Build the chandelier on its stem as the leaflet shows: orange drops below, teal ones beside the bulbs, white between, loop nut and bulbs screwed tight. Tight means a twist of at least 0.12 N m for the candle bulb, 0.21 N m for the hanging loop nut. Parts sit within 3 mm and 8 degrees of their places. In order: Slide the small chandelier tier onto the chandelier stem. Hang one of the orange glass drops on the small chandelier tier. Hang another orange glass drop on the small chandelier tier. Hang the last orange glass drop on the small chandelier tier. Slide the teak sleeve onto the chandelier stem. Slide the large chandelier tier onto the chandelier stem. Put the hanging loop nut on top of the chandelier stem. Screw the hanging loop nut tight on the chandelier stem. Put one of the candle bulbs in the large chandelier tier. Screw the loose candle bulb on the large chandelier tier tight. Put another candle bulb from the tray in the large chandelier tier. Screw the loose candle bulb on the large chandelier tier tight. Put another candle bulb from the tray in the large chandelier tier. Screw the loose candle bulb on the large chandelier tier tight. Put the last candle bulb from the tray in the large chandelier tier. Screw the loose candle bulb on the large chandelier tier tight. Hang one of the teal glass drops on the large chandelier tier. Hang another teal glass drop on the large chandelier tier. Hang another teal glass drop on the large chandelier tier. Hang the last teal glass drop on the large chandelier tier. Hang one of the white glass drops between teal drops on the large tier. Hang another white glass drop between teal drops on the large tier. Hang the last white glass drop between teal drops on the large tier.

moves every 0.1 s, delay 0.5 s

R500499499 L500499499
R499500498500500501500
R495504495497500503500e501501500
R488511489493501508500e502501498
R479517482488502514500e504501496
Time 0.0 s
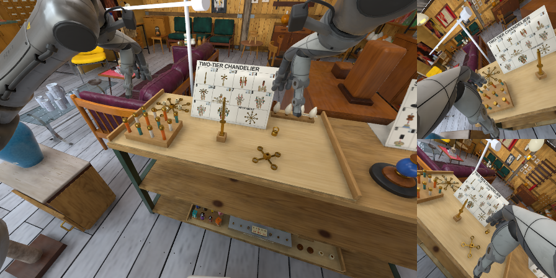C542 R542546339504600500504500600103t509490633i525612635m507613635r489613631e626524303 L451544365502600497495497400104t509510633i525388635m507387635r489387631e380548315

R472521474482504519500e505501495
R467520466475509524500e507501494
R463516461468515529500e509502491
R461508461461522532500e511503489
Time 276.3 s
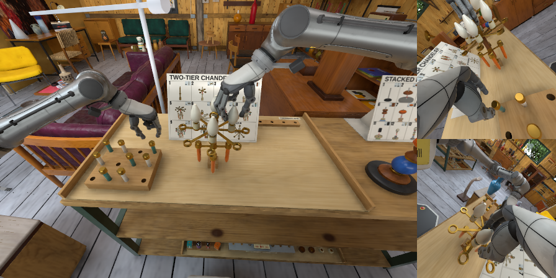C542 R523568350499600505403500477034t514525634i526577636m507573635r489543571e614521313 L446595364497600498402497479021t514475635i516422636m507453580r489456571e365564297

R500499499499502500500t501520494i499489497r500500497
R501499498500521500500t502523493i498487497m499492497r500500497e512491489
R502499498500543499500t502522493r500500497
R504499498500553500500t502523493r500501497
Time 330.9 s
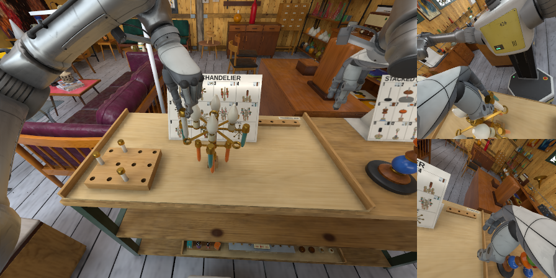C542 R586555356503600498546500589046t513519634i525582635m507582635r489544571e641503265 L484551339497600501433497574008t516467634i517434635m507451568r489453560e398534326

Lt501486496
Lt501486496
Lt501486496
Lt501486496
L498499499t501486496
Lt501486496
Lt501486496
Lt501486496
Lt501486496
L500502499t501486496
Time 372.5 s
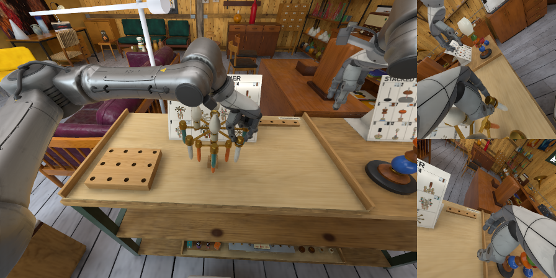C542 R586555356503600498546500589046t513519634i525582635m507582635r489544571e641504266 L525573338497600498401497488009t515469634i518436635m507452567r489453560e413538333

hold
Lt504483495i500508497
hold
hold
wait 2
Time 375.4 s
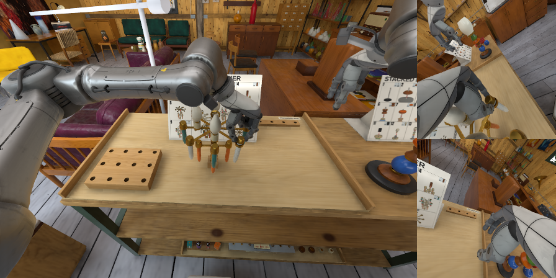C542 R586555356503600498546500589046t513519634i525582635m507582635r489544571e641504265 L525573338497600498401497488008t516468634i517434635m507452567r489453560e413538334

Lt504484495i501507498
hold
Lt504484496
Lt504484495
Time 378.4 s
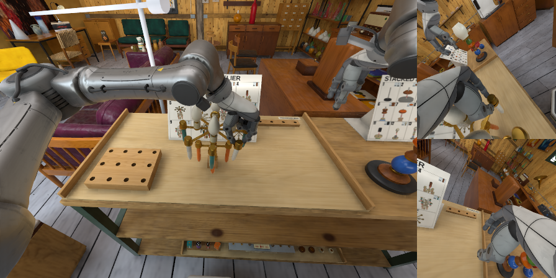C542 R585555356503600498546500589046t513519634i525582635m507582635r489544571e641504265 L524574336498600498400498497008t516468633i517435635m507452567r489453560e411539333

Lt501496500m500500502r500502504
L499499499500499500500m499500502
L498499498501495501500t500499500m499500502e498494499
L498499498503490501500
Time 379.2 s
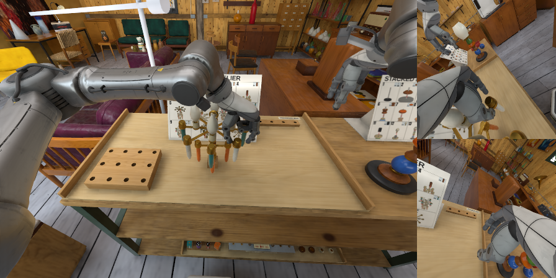C542 R585555356503600498546500589046t513519634i525582635m507582635r489544571e641504265 L523574336497600499400497494022t514477634i516422635m506454579r489457571e411538333

L498501498504483501500
L498503498504484502500
L499503498504484502500
L500504498503485502500
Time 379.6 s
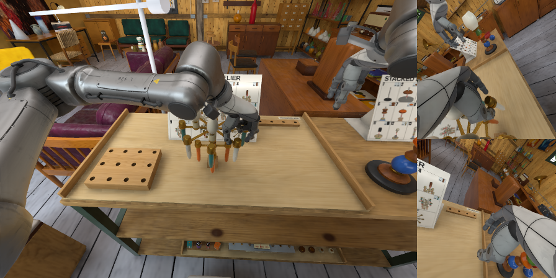C542 R585555356503600498546500589046t513519634i525582635m507582635r489544571e641504265 L523574336496600503404497471023t514477634i516422635m506454580r489457571e411536333

L499503499502487501500
L499502498502491501500
L499501498
L499500499501499500500
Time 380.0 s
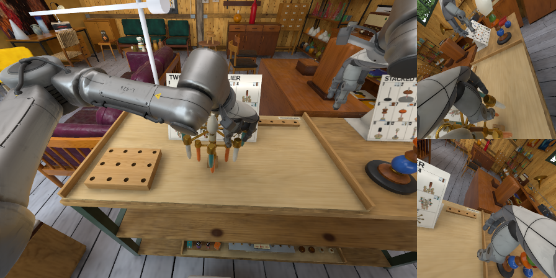C542 R585555356503600498546500589046t513519634i525582635m507582635r489544571e641504265 L523575336493600506413497451023t514477634i516422635m506454580r489457571e414535333

hold
L499499499
Lt500499500i500502500
Lt501495500i500505500
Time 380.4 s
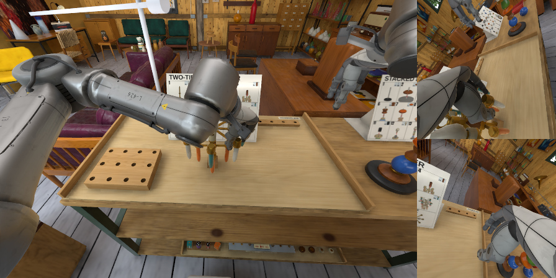C542 R585555356503600498546500589046t513519634i525582635m507582635r489544571e641503265 L523577336490599507422497437023t514477634i516422635m506454580r489457571e419535335

Lt501492500i500508500
Lt502490500i500510500
Lt502490500i501511500
Lt500499499i500502499
Lt500491497i501509496m500499498r500500498
Lt502481493i503518492m501500496r500500497
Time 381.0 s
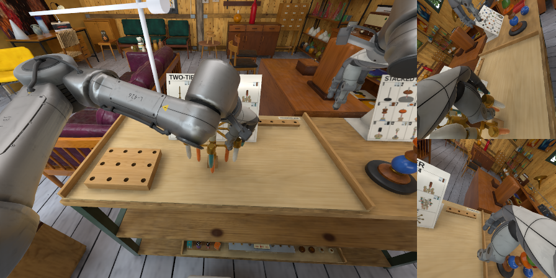C542 R585555356503600498546500589046t513519634i525582635m507582635r489544571e641503265 L523577336490599508423497437018t515474634i517425636m506454580r489457571e419535335

Lt502476492i503521492r500500497
Lt502475492i503522492m500500497r500500497
Lt502475491i504523491m500500497r500500497
Lt502475491m500500497r500500497
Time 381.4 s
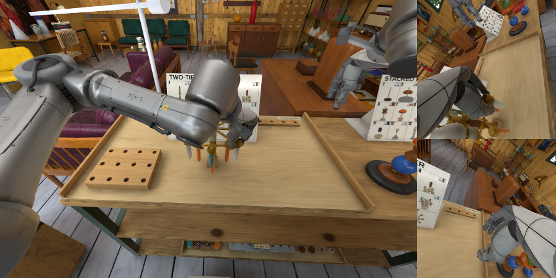C542 R585555356503600498546500589046t513519634i525582635m507582635r489544571e641504265 L523577336490599508423497437011t515470634i517431636m506453580r489457571e419535335

Lt502474491i504524491m500500497r500500497
Lt502474490m500500497r500499497
Lt502474490m500500497r500499497
Lt502474490m500500497
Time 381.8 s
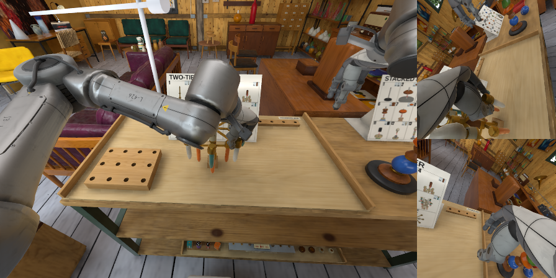C542 R585555356503600498546500589046t513519634i525582635m507582635r489544571e641503265 L523577336490599508423497437009t516468634i517433635m507453576r489457567e419535335

Lt502475491m500499497r500499498
Lt502475491i505525490
Lt502475491r499498499
L500499499500499500500t502475491m500499499
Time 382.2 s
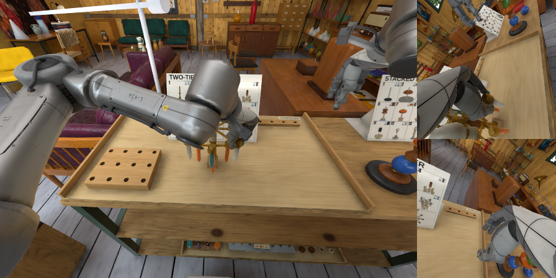C542 R585555356503600498546500589046t513519634i525582635m507582635r489544571e641504265 L523577336490599508423497437008t516467634i516432635m507453572r489456563e419535335

L501499500500498500500t502475490
L502498501500496501500t502475490
L502498502500495501500t503474490
L503498502500495500500t503474490
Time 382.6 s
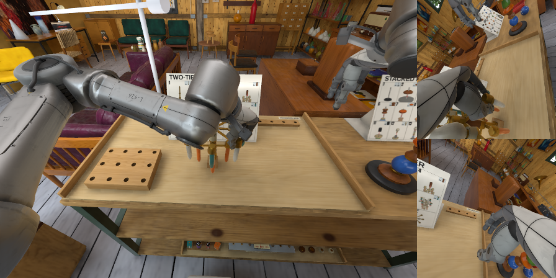C542 R585555356503600498546500589046t513519634i525582635m507582635r489544571e641504265 L523577336490599508423497437009t516467634i517432635m507452568r489455561e419535335

L503498502500495500500t504473490
L503498502500496500500
hold
L501499500500499500500
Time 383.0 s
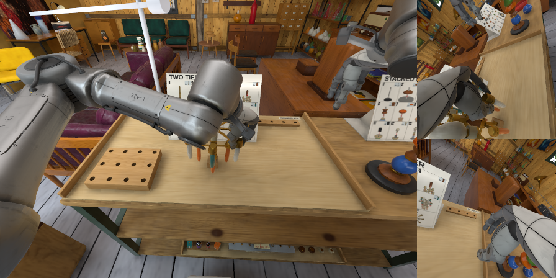C542 R585555356503600498546500589046t513519634i525582635m507582635r489544571e641504265 L524577337489599507426497433009t516468634i522433635m507451567r489453560e422534335

hold
hold
hold
hold
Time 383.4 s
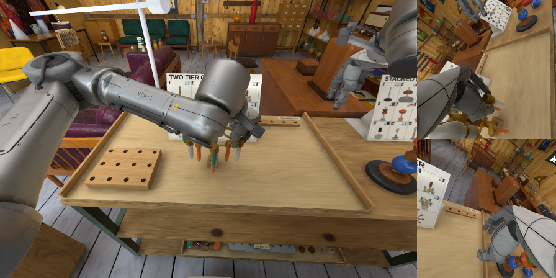C542 R585555356503600498546500589046t513519634i525582635m507582635r489544571e641504265 L525577338489599506430497429010t515468634i522434635m507451567r489453560e424534336

hold
Lt507473490i499523490
Lt507473490
Lt508473490
Lt508472490i502522491
Lt508472490
Lt508472490
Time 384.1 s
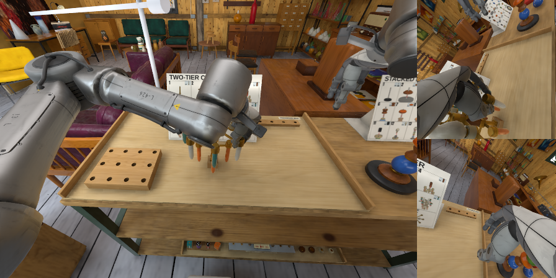C542 R586555356503600498546500589046t513519634i525582635m507582635r489544571e641504265 L525577338489599506430496428010t515468634i522434635m507451567r489453560e424534336

L501498501501498499500t508472490
L502498502501497499500t508472490
L502499503500496500500t509472489
L502499503500496500500t509472490
L502499503500496500500t509472490i503521492
L501499503500497500500t509472490
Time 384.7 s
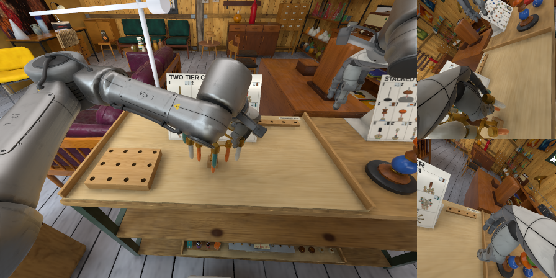C542 R586555356503600498546500589046t513519634i525582635m507582635r489544571e641504265 L526577338489599506431497428010t515468634i518434635m507451567r489453560e425534336

L501499502t509472490
Lt509472490
Lt509472490
Lt509472490
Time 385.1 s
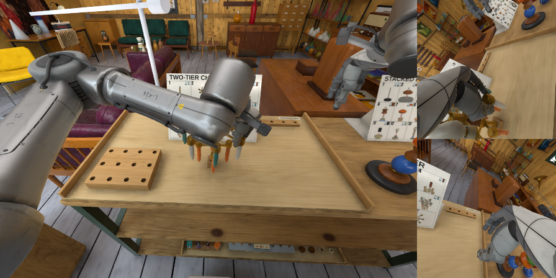C542 R586555356503600498546500589046t513519634i525582635m507582635r489544571e641504266 L526577340489599505435497424010t515469634i518434635m507451567r489453560e426533337

Lt509471490
Lt509471489i502520492
Lt509471489
Lt509471489i503519492
Lt509471489
Lt509471489
Lt509471489
Lt509471489
Lt509471489
Lt509471489i503519493
Lt509471489
L501499501501499500500t509471489
L501499501501498500500t509471489
Lt509471489
L500499500500500499500t509471489
L499499499500502499500t509471489
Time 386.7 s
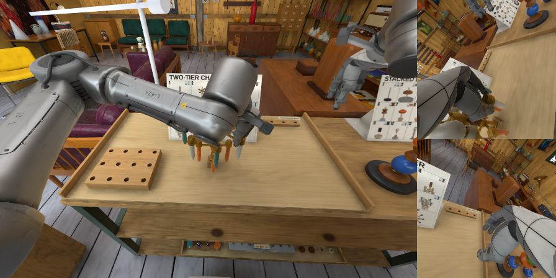C542 R586555356503600498546500589046t513519634i525582635m507582635r489544571e641504266 L526577340488599505436496424010t515469634i517435634m507451567r489453560e427533337

L498499498500503500500t509471489
L497499497500504500500t509471489
L497499496500505500500t509471489
L496499496500505500500t509471489
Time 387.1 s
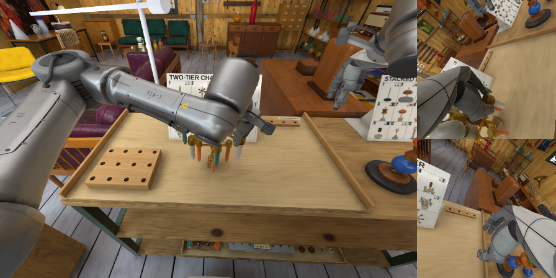C542 R586555356503600498546500589046t513519634i525582635m507582635r489544571e641504266 L526577340488599505437497423010t515469634i517435635m507451567r489453560e427533337

L496499496500505500500t509472489i504521492
L496499496500505500500t509472489
L496499496500504499500t509473489i504522491
Lt509473490
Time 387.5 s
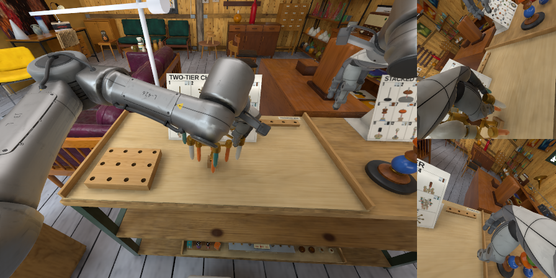C542 R585555356503600498546500589046t513519634i525582635m507582635r489544571e641504265 L526577339489599506433497426009t516468634i517434635m507451567r489453560e425534336

L498499498500501500500t508474490
Lt509474490
Lt509474490
Lt509474490
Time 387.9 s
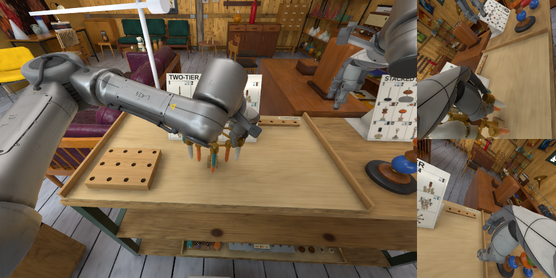C542 R585555356503600498546500589046t513519634i525582635m507582635r489544571e641504265 L524577338489599507427497431008t516467633i517433635m507451567r489453560e422534336

Lt509474490
Lt509474490
Lt509474490i504523491
Lt509474490
Lt509474490
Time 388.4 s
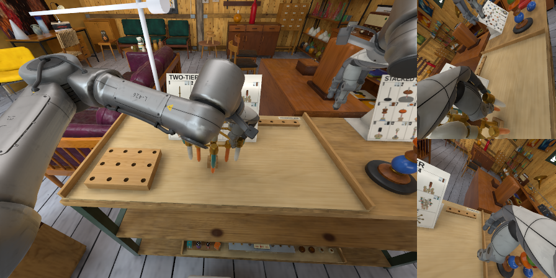C542 R585555356503600498546500589046t513519634i525582635m507582635r489544571e641504265 L524577337490599507426497432008t516466633i517432635m507451567r489453560e421535335

Lt506480494i502518494
Lt502493498i500506498
Lt500501500i501500500
Li500499500
hold
Lt500500499i500499500
Lt500502500i501497500
Lt499506500i500493500m500502503r500501503
Lt499509500i500492500m500502507r500501506
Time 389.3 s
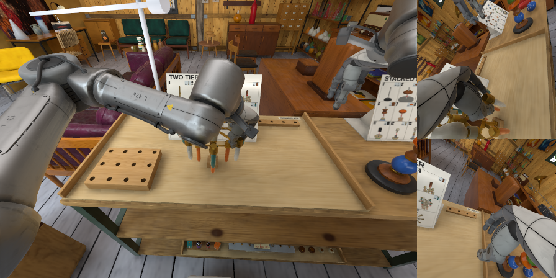C542 R585555356503600498546500589046t513519634i525582635m507582635r489544571e641504265 L524577337490599507426497432012t515469634i517431635m507451567r489453560e421535335

Lt499506500i499494500m500502508
L499499499m499500507r501501506
Lt500500501m499500506r501501505
Lr500502504
Lr500501502
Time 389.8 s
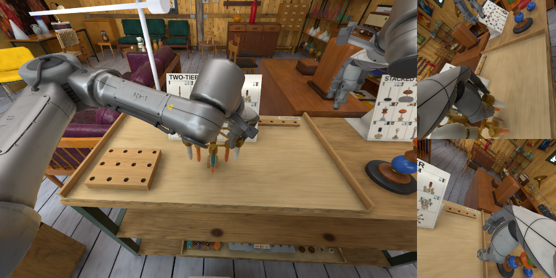C542 R585555356503600498546500589046t513519634i525582635m507582635r489544571e641504265 L524577337490599507426497432020t514475633i517424635m507453571r489454563e421534335

hold
hold
L499496499
L499483499
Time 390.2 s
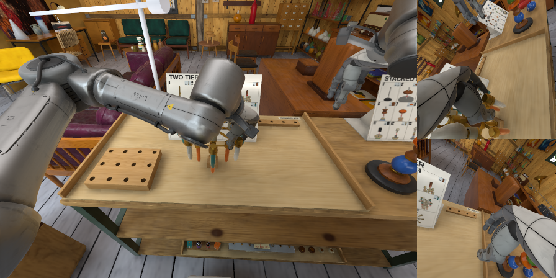C542 R585555356503600498546500589046t513519634i525582635m507582635r489544571e641503265 L524577337490599507426497432024t514478634i516421635m506454579r489456571e421534335

L498467500e498474495
L496455500
L493449501
L482452503499500499500
L470458507
L458470509499500499500
